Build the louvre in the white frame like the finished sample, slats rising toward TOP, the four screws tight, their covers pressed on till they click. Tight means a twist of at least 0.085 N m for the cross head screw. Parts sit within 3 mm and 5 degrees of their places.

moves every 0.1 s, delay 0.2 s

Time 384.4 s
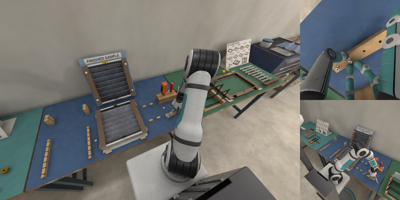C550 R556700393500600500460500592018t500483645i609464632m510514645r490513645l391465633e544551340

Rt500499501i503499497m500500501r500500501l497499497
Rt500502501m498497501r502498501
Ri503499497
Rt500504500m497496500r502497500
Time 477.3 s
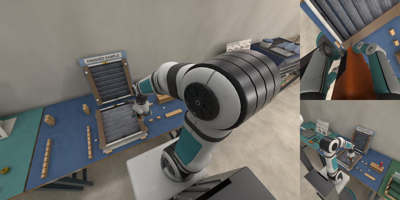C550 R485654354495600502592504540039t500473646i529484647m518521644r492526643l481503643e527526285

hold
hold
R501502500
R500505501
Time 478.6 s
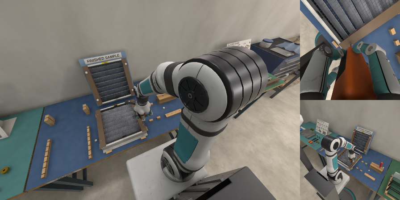C550 R486657355496600502592503540039t500473646i529483647m519520644r493526643l482503642e526526288

R501501499
R502501500
R502502500r511476485l525499483
R502503500
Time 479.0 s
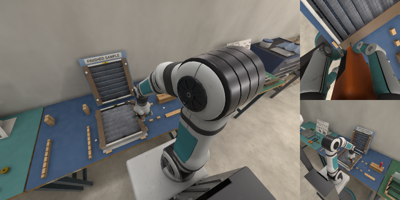C550 R486658355496600502592503540039t500473646i529483647m519520644r493526643l482503642e525526289

hold
R501504499
Rt499526485i462517475r509475486l525498484
R502504499500500500500
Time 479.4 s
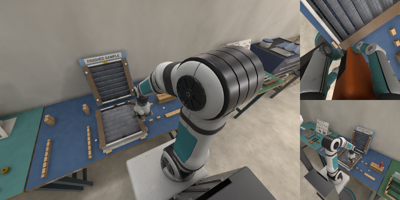C550 R486658355495600502592503540039t500473646i529482647m520520644r494527643l482503642e525526289

Rm483477484l525497485
hold
R501504500
hold
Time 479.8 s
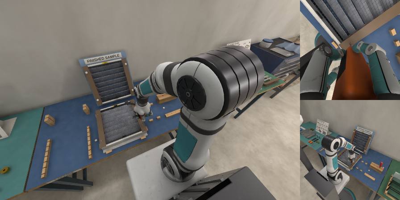C550 R486659355495600502592504540039t500473646i529482647m520520644r494527642l482503642e525526289

R502504499
R502504499
Ri462518475r508475487l525496485
R501504500
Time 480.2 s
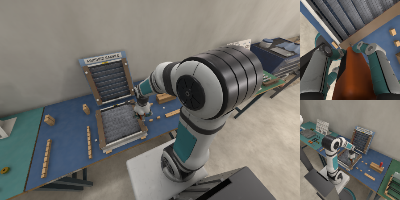C550 R486659355495600502592504540039t500473646i529483647m520520644r494527642l482503642e525527289

hold
R501505499
hold
R502505499
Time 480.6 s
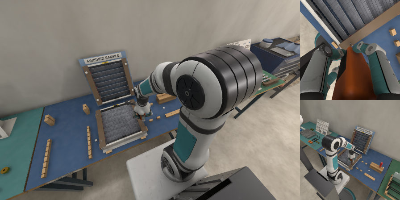C550 R486659355495600502592504540039t500473646i529483647m520520644r494526643l482503642e525527290

hold
hold
R501505499
R501505500i462519475r508475487l525495486
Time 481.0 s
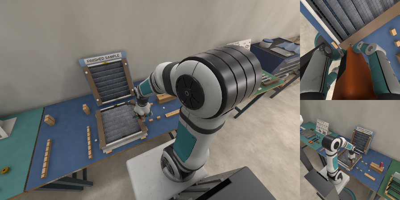C550 R486659355495600502591503540039t500473646i529483647m520520644r494526643l482503642e525527290

R501505500
hold
R501505499
R502505499
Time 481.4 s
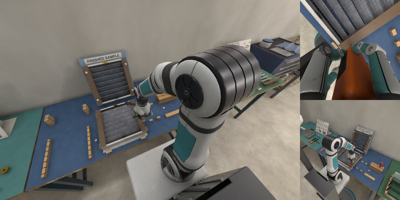C550 R486660356495600502592503540039t500473646i529483647m519520644r493526643l482503642e525527290

R502505499
hold
hold
hold
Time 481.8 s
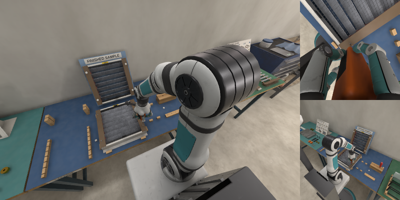C550 R486660355495600502592503540039t500473646i529483647m519520644r493526643l482503642e525527290

Rt500526484i462518474l526494485
hold
hold
hold
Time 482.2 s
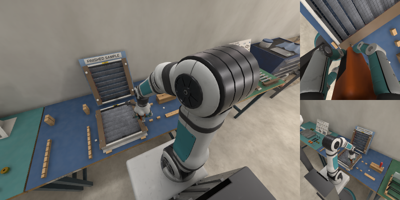C550 R486660355495600502592503540039t500473646i529483647m519520644r493526643l482503642e525527290

hold
hold
hold
hold
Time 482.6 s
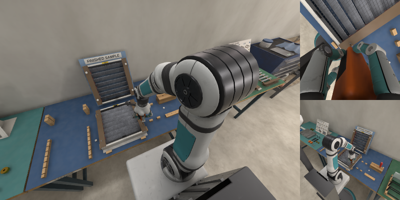C550 R486660355495600502592503540039t500473645i529483647m519520644r493526643l482503642e524527290

hold
hold
hold
Rt500525487i463520476m479479483r507472485l526497483
